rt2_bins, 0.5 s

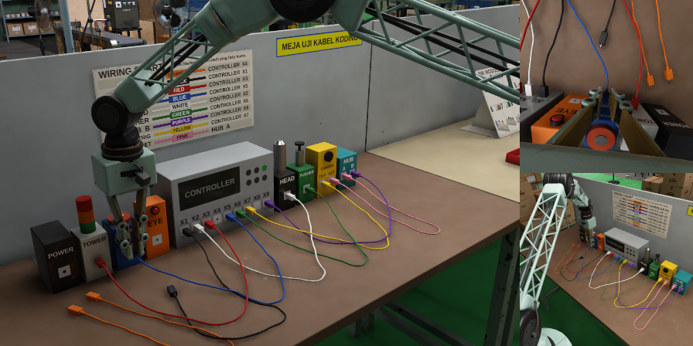R 628 -818 923, 0 -4 -100, 100 0 0, 15. Base. Camera 1041 232 1540, -56 -74 -37, -79 61 -2

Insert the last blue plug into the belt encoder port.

0 128 122 128 128 128 128 255 128 128 128
